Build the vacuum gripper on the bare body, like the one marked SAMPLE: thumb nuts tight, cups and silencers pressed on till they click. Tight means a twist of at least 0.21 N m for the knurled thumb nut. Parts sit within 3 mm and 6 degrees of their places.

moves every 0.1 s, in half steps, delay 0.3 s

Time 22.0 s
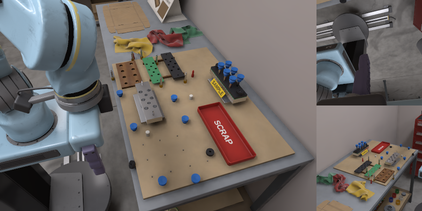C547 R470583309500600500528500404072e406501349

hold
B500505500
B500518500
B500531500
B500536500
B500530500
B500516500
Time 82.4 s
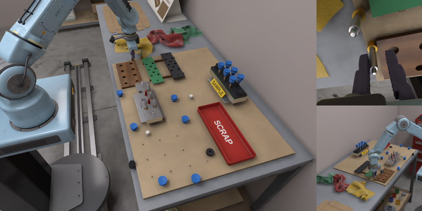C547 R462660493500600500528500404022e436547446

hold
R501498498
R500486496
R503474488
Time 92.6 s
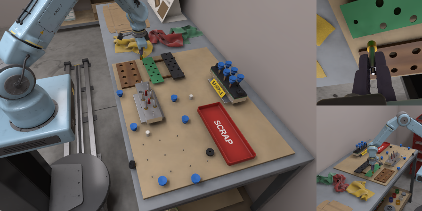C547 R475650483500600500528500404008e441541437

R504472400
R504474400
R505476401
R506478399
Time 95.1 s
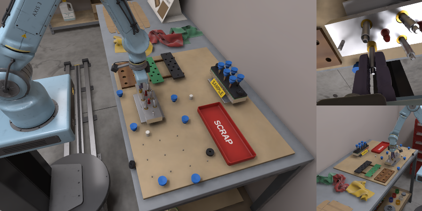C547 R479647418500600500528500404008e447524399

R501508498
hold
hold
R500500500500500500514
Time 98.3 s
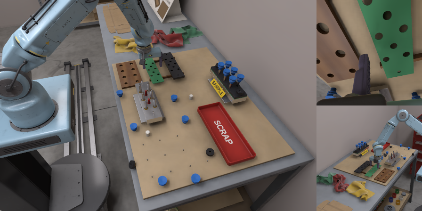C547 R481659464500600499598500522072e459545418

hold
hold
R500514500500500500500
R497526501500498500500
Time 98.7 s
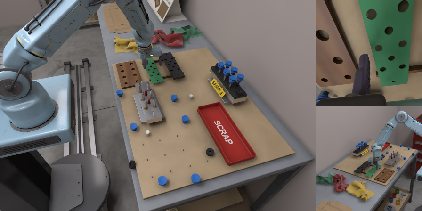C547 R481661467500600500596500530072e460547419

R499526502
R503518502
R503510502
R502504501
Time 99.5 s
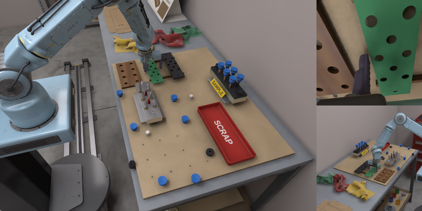C547 R482666467500600500595500530072e461551421

hold
hold
hold
R500496500
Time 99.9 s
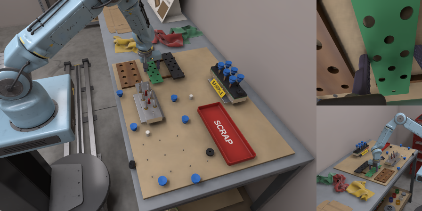C547 R482666467500600500595500530058e461551421

R501484498500500500490
R500468496
R500454481
R498442464
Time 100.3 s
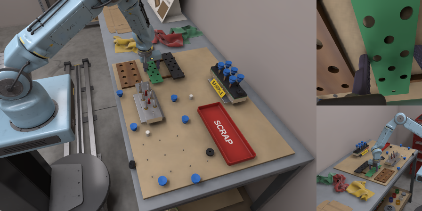C547 R482665467500600500595500530057e461550421

R498430445
R499424432
R499434420
R498446406e479446418
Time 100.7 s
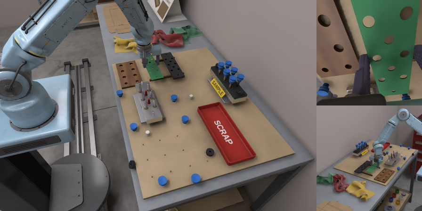C547 R481654462500600500595500530057e459543415

R497466396499502502500
R497484391
R495496390
R496498389
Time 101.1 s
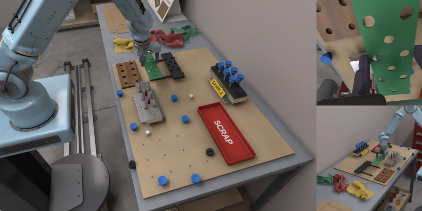C547 R481641443500600500595500530057e454530399

R498498394500502500500
R497500407
R497500424
R497502442
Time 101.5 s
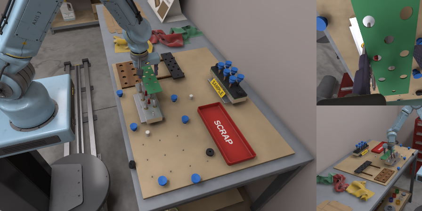C547 R480640420500600500596500529057e450523384

R498512468
R500520488
R501514498
hold
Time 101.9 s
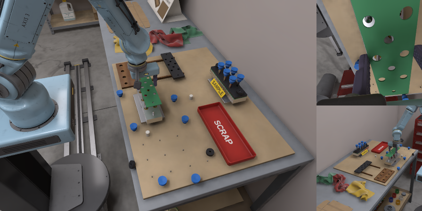C547 R480640405500600500596500529057e447521374

R500500500
hold
hold
hold
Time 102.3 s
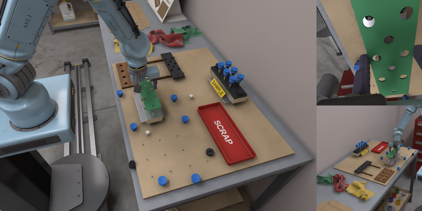C547 R480643404500600500596500529057e449522374

R500502500
R500506500
R500510500
R499512502
R499510502
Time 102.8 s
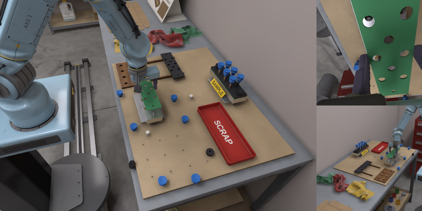C547 R480643404500600500596500529057e449522374

hold
hold
hold
hold
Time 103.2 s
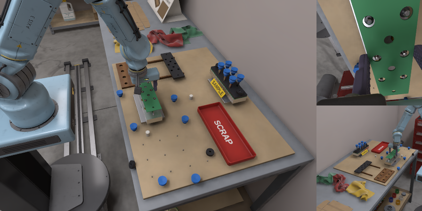C547 R480645404500600500596500529057e451523375

R502500501
R502502501
R502504501
hold
R500504500
R500506500
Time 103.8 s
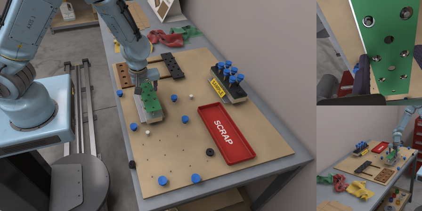C547 R480646404500600500596500529057e451524376

R500510500
R500514500
R500516500
R500514500
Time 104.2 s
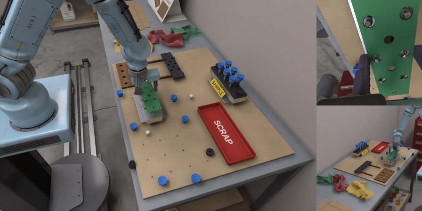C547 R480646404500600499596500529057e451524376

R500500500
hold
hold
hold
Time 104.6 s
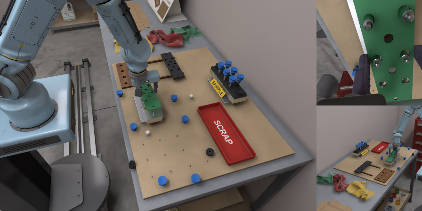C547 R480648404500600500596500529057e453525377

hold
hold
R500498500506502501500
R501494498512502503500
R501492498514500504500
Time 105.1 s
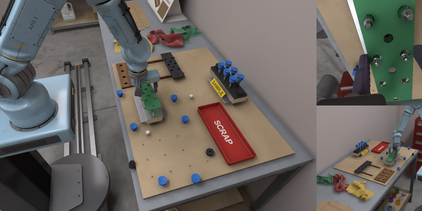C547 R480648404500600500596500529057e452525376

R500492500514500504500
R500494500514500504500
R500494500512500503500
R500496500508500502500
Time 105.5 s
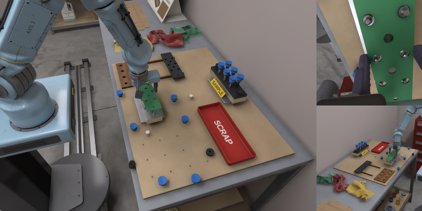C547 R480646404498600508596500529057e452525370

hold
hold
hold
hold
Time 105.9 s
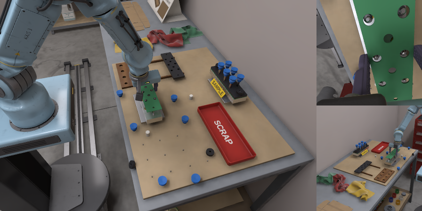C547 R480645404496599515596500528057e453527362

R498502499
R498504499
hold
R500504500
R500504500
R500506500
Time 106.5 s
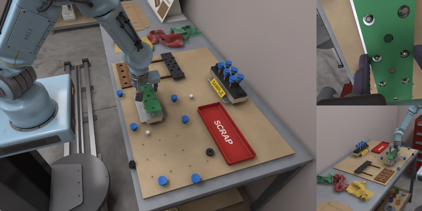C547 R480646404496599515596500528057e453527362

R500510500
R500512500
R500510500
R500508500
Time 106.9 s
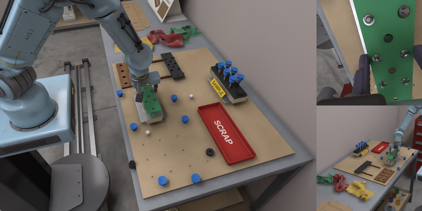C547 R480647404496599515596500528057e454527362

R500508500
R500508500
hold
R499504502
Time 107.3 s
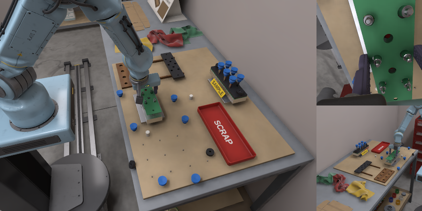C547 R480649404496599515596500528057e455529363

R499508502
R498512499
R498512499
R500510500
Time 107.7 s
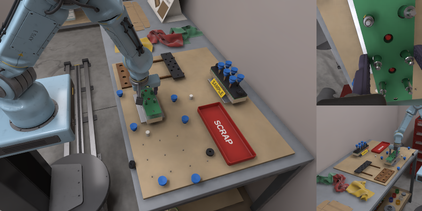C547 R480650404496599515596500528057e456529364

R500510500
R500510500
R500512500
R500508500
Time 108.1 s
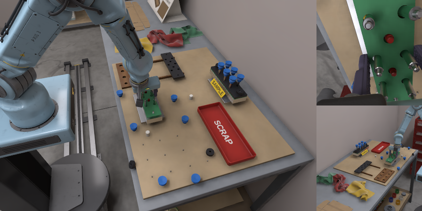C547 R479653404496599515596500528057e458531365

R500504500
hold
hold
R500500500500500500515
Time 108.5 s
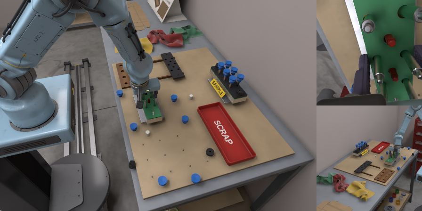C547 R479655404496599515596500528057e459532366

R500500500500500500511
hold
hold
hold
R497498498
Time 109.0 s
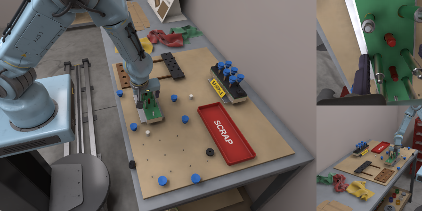C547 R479655404496599515596500528065e459532366

R495496497497500498500
R497494498489500496500
R497494501481500496500
R500492500480500495500
R503486499482500494500
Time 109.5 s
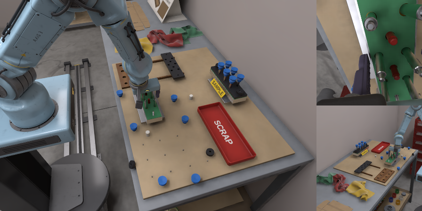C547 R479655404496599515596499528068e458531367

R502474501
R501462503
R502446504
R511440521
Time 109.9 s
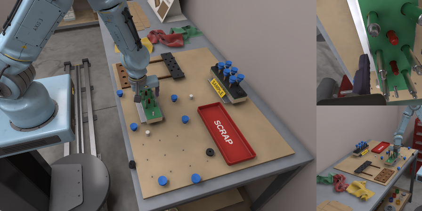C547 R479653404500600503596500528068e455527379

R520448549
R529474573499500502504
R535502590499498502500
R538522597
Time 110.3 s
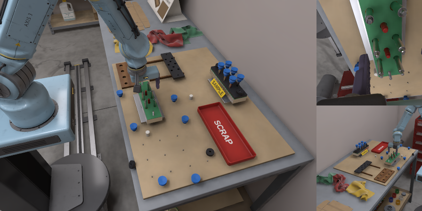C547 R480642406501600500596499528068e448521376

R538530597500498500500
R536532596
R536532596
R536530596501498498500
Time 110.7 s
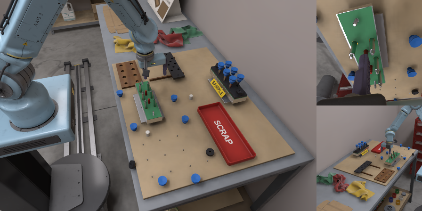C547 R487641424500600500596500529072e453526386

R537530599
R534530595
R533532597500498500500
R531528588
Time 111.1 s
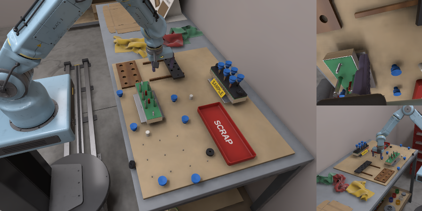C547 R494646442500600500595500530072e461537399

R528524575
R523518555
R515516537
R509512524
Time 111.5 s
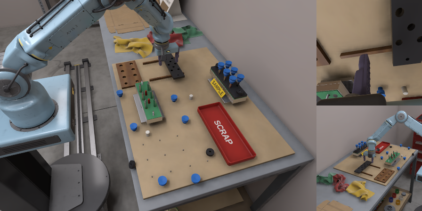C547 R501653463499600500595501531072e466551413

R504506509
hold
hold
R503512499
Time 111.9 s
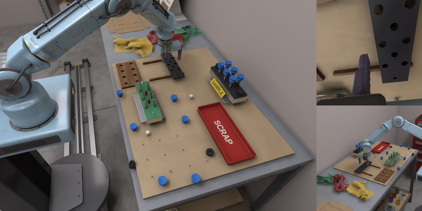C547 R505657474500600500595500531072e467559420

R506522501500502500497
R507528504500504500500
R504528505500504500500
R505522503
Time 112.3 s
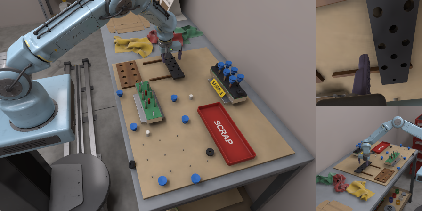C547 R506658474500600500595500531072e467560420

R506514501
hold
R502502501
R502500501501500498479
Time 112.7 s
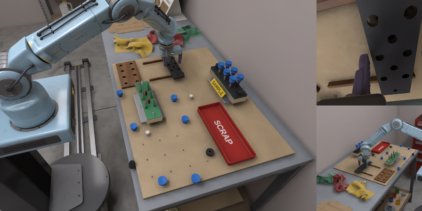C547 R507664475500600500596500529069e468565422

R500500500
hold
hold
hold
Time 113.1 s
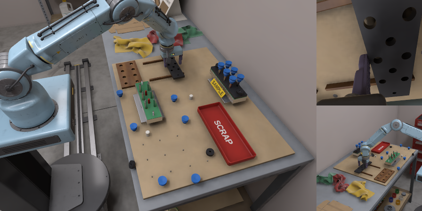C547 R508665475500600500596500529066e469565422

hold
R500498500
R500486500
R499472497
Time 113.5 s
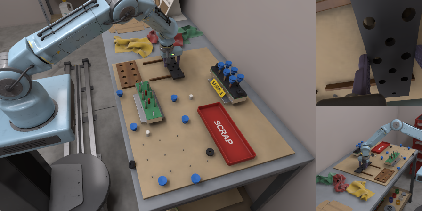C547 R508665475500600500596500529058e468565422

R491462480
R484460460
R477460437
R472464423
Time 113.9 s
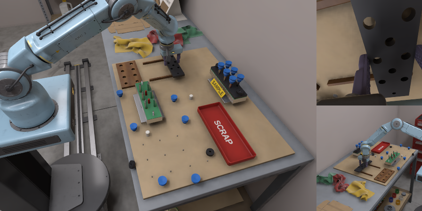C547 R507661474500600500596500529058e468563421

R466468412
R464468409
R465468410
R464466411
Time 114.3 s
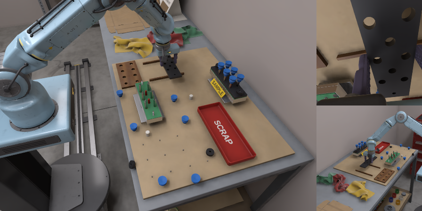C547 R503654463501600500596499529058e465550412

R464464411499500502500
R462462408
R464464409
R465468407e464454432
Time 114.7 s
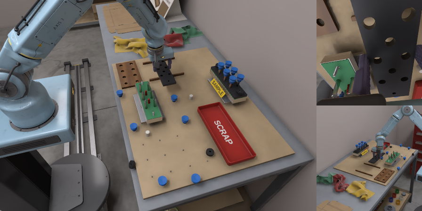C547 R495647443501600500596499529058e460536399

R467468411
R471470415
R475482429
R476496442
